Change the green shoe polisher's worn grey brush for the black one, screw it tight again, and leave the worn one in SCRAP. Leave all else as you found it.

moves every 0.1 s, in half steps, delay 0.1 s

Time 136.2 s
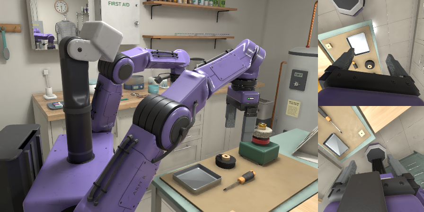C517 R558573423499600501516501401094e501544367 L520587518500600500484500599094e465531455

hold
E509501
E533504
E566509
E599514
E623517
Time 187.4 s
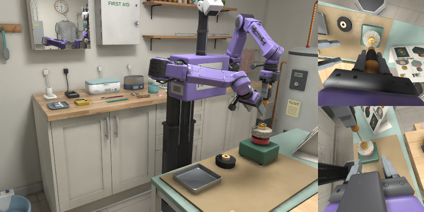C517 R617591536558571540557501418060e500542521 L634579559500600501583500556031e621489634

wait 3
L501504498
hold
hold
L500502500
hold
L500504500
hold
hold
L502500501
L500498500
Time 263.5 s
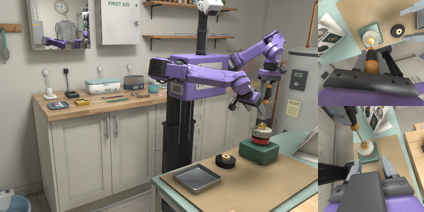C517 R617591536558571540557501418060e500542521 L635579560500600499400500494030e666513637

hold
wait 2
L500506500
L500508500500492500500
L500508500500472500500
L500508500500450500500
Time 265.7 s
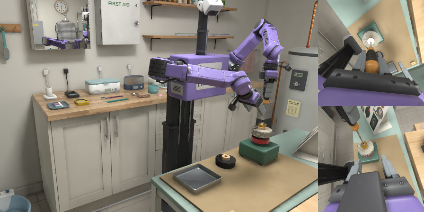C517 R617591536558571540557501418060e500542521 L635579560501600500492500400030e649497638

L502496501500482500500
L502496501500500500500
L502496501500508500500
L499496502
L499494502
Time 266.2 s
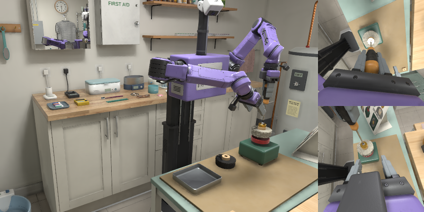C517 R617591536558571540557501418060e500542521 L635578560501600500507500400030e647496638

L500494500
L500494500
hold
hold
hold
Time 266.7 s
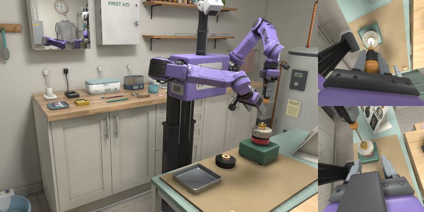C517 R617591536558571540557501418060e500542521 L635577561501600500505500400030e647496639

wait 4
L500498500500502500500
L500498500500524500500
L500498500500554500500
L502500501500580500500
L502500501500592500500
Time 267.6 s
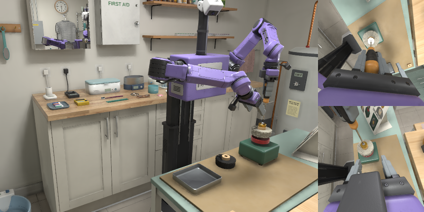C517 R617591536558571540557501418060e500542521 L635577560501600500489500401030e649496639

L500500500500598500500
L499500502500598500500
L499500502500598500500
L499500502500598500500
L500500500500600500500
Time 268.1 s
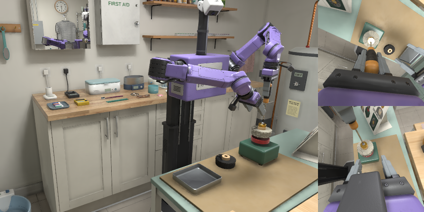C517 R617591536558571540557501418060e500542521 L635577561501600500430500428030e657502639

L500500500500600500500
L502498501499600502500e539542493
L500498500500596500500
L500498500500574500500
L500500500500544500500
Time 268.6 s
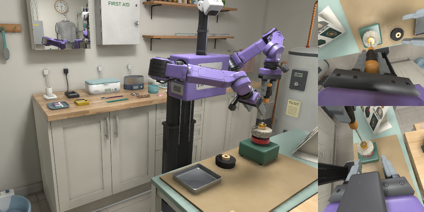C517 R617591536558571540557501418060e500542521 L635577560500600499401500488030e665510638

hold
hold
hold
L500500500500502500500
hold
hold
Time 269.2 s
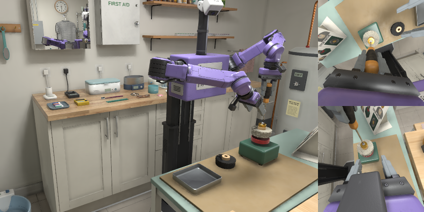C517 R617591536558571540557501418060e500542521 L635577560500600499400500501030e666512637

hold
hold
hold
hold
hold
L498500499
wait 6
L499502502
L499504502
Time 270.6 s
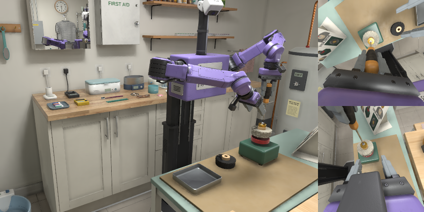C517 R617591536558571540557501418060e500542521 L635577560500600499400500502030e666512637

L499506502
L500506500
L500506500
L500506500
L500506500
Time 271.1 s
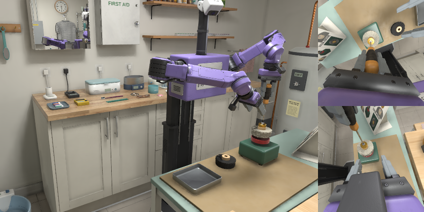C517 R617591536558571540557501418060e500542521 L635578560500600499400500502030e666512637

hold
hold
hold
L502504501
hold
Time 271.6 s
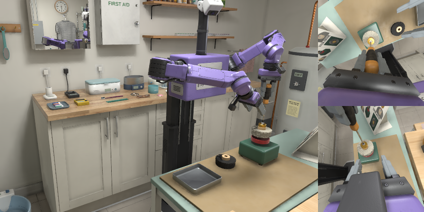C517 R617591536558571540557501418060e500542521 L635578560500600499400500502030e666512637

L502506501
hold
L500508500
L501508498502492501500
L501508498502470501500
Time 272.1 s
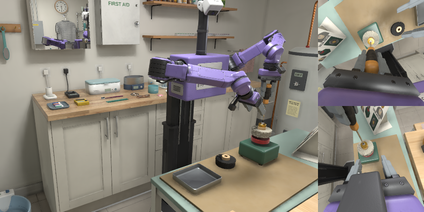C517 R617591536558571540557501418060e500542521 L635579560500600499400500502030e667512637

L501506498502450501500
L500508500500434500500
L502508501500428500500
L502508501500426500500
L502508501500424500500
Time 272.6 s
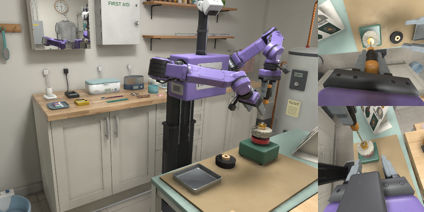C517 R617591536558571540557501418060e500542521 L635579560500600499406500467030e664509637

L500508500500424500500
L503508499502424501500
L499508497503424499500
L503508499502424501500
L498508499501424498500
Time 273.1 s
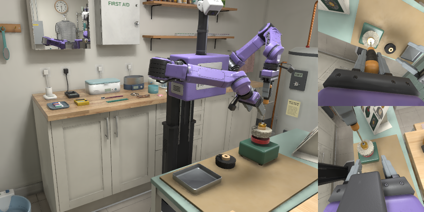C517 R617591536558571540557501418060e500542521 L635579560501600499434500425030e658503638

L502508501500424500500
L501508503500424500500
L500508500500424500500
L499508502500422500500
L501504498502434501500
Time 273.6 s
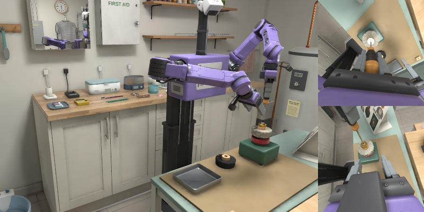C517 R617591536558571540557501418060e500542521 L635579561501600499474500403030e651498638

L503500499
L501498498502484501500
L500498500500500500500
L500496500500506500500
hold
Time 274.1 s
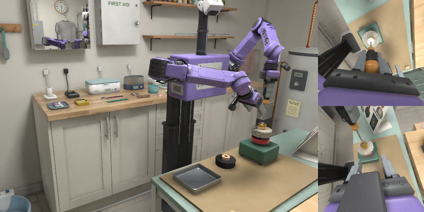C517 R617591536558571540557501418060e500542521 L635578560501600500500500400030e647496638

L500494500
L500494500500502500500
L500494500
hold
hold
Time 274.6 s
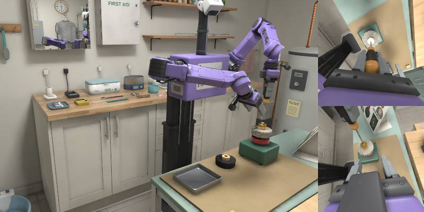C517 R617591536558571540557501418060e500542521 L635578560501600500498500400030e647496638

hold
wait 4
L500498500500502500500
L500498500500524500500
L500498500500554500500
L500500500500580500500
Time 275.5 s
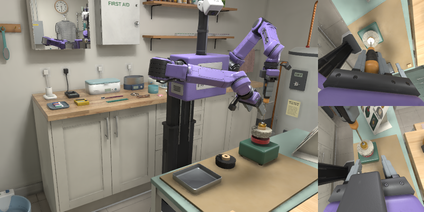C517 R617591536558571540557501418060e500542521 L635577560501600500492500400030e647496638

L500500500500592500500
L498500499500596500500
L502500501499598502500
L501498503499600502500
L502498501499600502500
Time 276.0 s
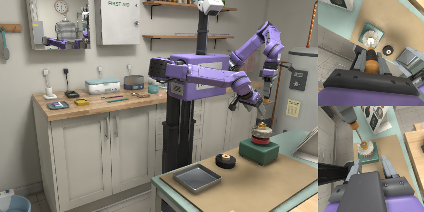C517 R617591536558571540557501418060e500542521 L635577560501600500440500420030e655501638

L500500500500600500500
L500500500500598500500
L498500499500598500500
L498500499500596500500
L497500501500574500500e529534497
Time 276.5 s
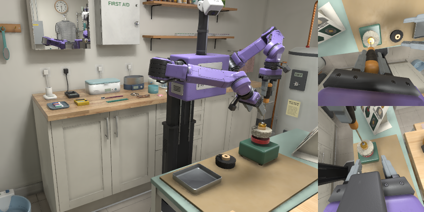C517 R617591536558571540557501418060e500542521 L635577560500600500402500482030e663508637

L499500502500546500500
hold
L500498500
hold
hold
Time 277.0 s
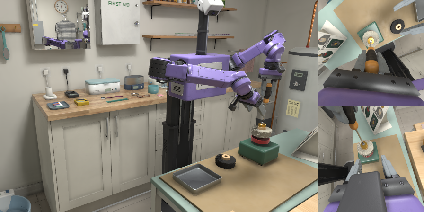C517 R617591536558571540557501418060e500542521 L635577560500600500400500509030e666512637

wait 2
L500500500
L500502500
L500504500
L500506500
L500506500
L500508500
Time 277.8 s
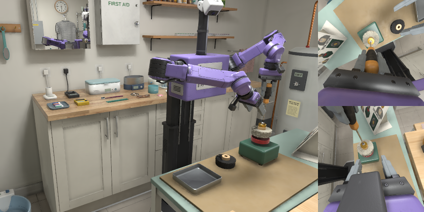C517 R617591536558571540557501418060e500542521 L635578560500600500400500509030e666512637

hold
L499508502
L500506500
hold
L500504500
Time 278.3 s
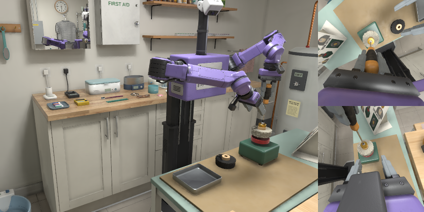C517 R617591536558571540557501418060e500542521 L635578560500600500400500509030e666512636

hold
L500506500
hold
hold
L500508500
L502508501499492502500
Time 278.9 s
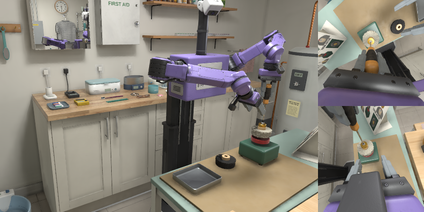C517 R617591536558571540557501418060e500542521 L635578560500600500400500509030e666512636

L502506501499470502500
L500508500500450500500
L500508500500434500500
L500508500500428500500
L500508500500426500500
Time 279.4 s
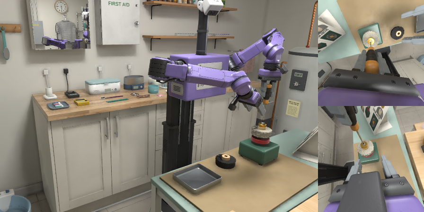C517 R617591536558571540557501418060e500542521 L635578560500600499401500483030e665510637

L501508498502424501500
L501508498502424501500
L501508498502424501500
L500508500500424500500
L500508500500424500500
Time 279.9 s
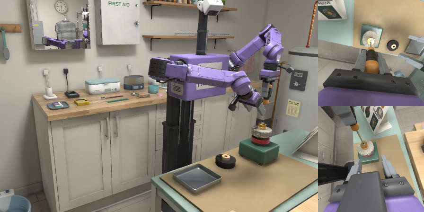C517 R617591536558571540557501418060e500542521 L635578560501600499422500437030e659504638

L500508500500424500500
L500508500500424500500
L500508500500424500500
L500508500500424500500
L502508501499424502500
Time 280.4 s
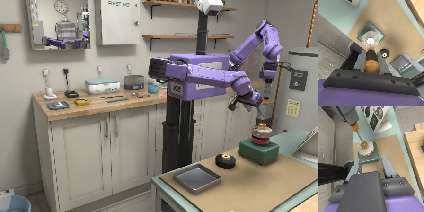C517 R617591536558571540557501418060e500542521 L635578560501600499458500409030e652499638

L503504499501432503500
L503498499501458503500
L501496498502482501500
L500496500500500500500
L500496500500506500500
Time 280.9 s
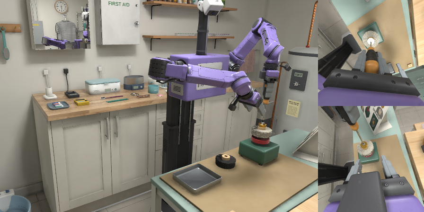C517 R617591536558571540557501418060e500542521 L635578560501600500494500400030e647496638

L500494500
L500494500500504500500
L500494500
L500494500
L500496500
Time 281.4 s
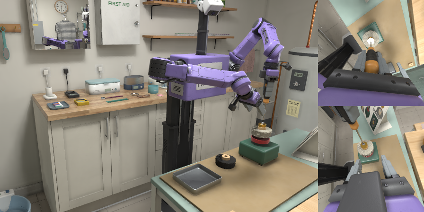C517 R617591536558571540557501418060e500542521 L635578560501600500491500400030e648496638

hold
hold
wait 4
L498500499500502500500
L498500499500524500500
L498500499500554500500
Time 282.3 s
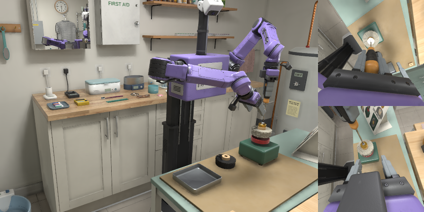C517 R617591536558571540557501418060e500542521 L635577560501600500491500400030e648496638

L500498500500580500500
L500500500500592500500
L500498500500596500500
L502500501499598502500
L501500503499600502500
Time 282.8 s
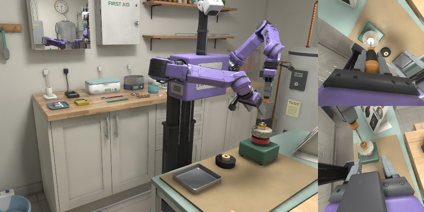C517 R617591536558571540557501418060e500542521 L635577560501600500446500416030e654500638

L501500503499600502500
L500500500500600500500
L500498500500598500500
L500498500500598500500
L497500501500596500500
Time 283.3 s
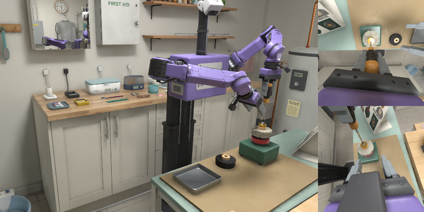C517 R617591536558571540557501418060e500542521 L635577560500600500405500469030e662507638

L497500501500574500500e529534497
L499500502500546500500
hold
hold
hold
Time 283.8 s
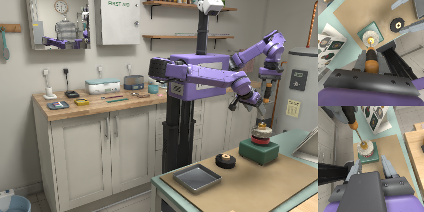C517 R617591536558571540557501418060e500542521 L635577560500600500401500514030e666512637

hold
hold
L500502500
L500504500
L500506500
L500506500
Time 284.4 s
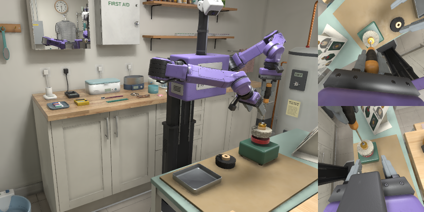C517 R617591536558571540557501418060e500542521 L635577560500600500401500515030e667513637

L500506500
L500506500
L500506500
L500506500
hold
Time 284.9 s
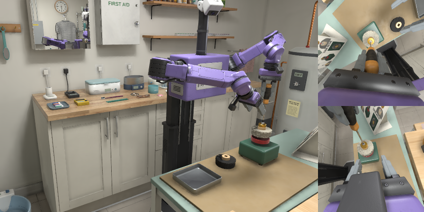C517 R617591536558571540557501418060e500542521 L635578560500600500401500515030e667513637

hold
hold
hold
hold
hold
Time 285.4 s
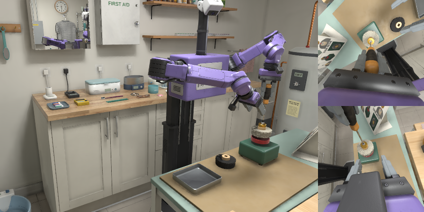C517 R617591536558571540557501418060e500542521 L635578560500600500401500515030e667513636

L500506500
L500508500
L500508500500482500500
L500508500500460500500
L500508500500440500500
L500508500500430500500
L500508500500426500500
L504508502499424502500
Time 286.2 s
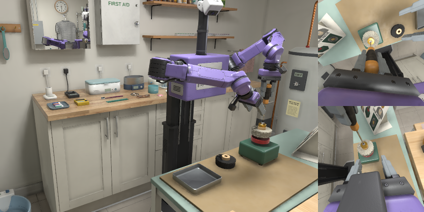C517 R617591536558571540557501418060e500542521 L635578560501600499401500490030e664510637

L504508500501424503500
L504508500501424503500
L501508498502424501500
L499508497503424499500
L498508499501422498500
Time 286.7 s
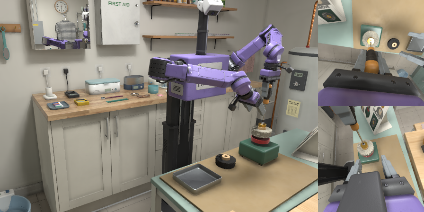C517 R617591536558571540557501418060e500542521 L635578560500600499418499443030e659504638

L500508500500424500500
L500508500500424500500
L500508500500424500500
L500508500500424500500
L500508500500424500500
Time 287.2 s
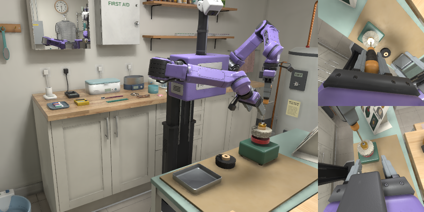C517 R617591536558571540557501418060e500542521 L635578560501600499457500410030e652499638

L501500498502444501500
L504498500501470503500
L504498500501494503500
L504496502499506502500
hold
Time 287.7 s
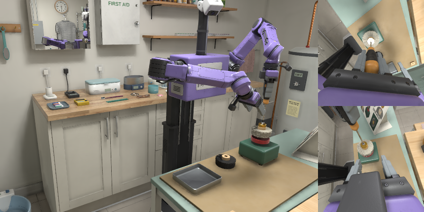C517 R617591536558571540557501418060e500542521 L635578560501600500488500401030e648496638

L499494502
L500494500
L500492500
hold
L500496500
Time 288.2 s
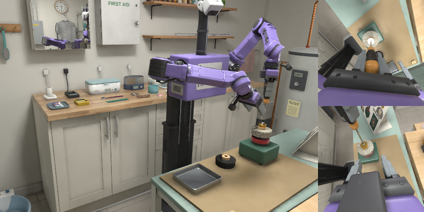C517 R617591536558571540557501418060e500542521 L635577560501600500485500401030e648496639

hold
hold
hold
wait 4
L496498500501512498500
L496498500501540498500
